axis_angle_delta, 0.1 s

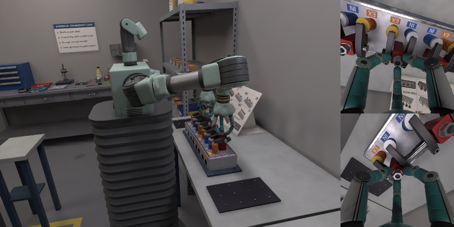R 423 -165 179, 0 0 -100, 97 24 0, 28, tips 0 -21 146, 19 11 147, -19 11 147. L 424 59 181, 0 0 -100, -69 72 0, 28, tips 0 21 147, 19 -12 146, -19 -11 147. Base. Camera 34 -1056 625, 15 93 -34, 98 -18 -6

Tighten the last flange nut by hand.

right position: 0.0 0.1 0.0; rotation: 0.00 0.01 -1.00 12.0; gripper: 0.0; thumb: 0.0 0.8 0.0; index: -0.7 -0.5 0.0; middle: 0.8 -0.4 0.0
left position: -0.1 0.0 0.1; rotation: 0.03 -0.03 -1.00 12.5; gripper: 0.0; thumb: 0.0 -0.8 0.0; index: -0.9 0.6 0.0; middle: 1.0 0.5 0.0
base: 0.0 0.0 0.0
